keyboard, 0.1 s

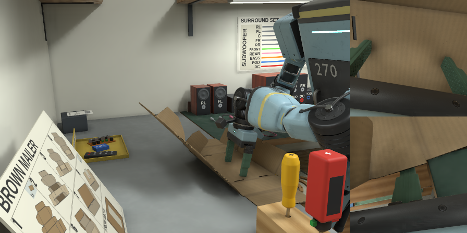R 197 422 1160, -75 63 -18, -23 0 97, 0. L 176 394 945, -18 98 -4, -21 0 98, 110. Base. Camera 1230, -1 24 97, 100 3 0

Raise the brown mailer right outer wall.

R> r5 j1
